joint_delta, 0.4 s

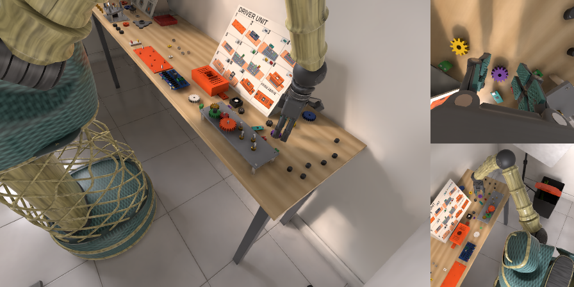R joints 140 26 -12 105 -22 -32 57, 670 -512 38, -1 0 -100, -90 -43 1, 55. Torso joints 564. Base. Camera 128 -789 568, 42 50 -75, 81 -58 7

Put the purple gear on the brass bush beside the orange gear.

R486500502500501513501500 B500500500
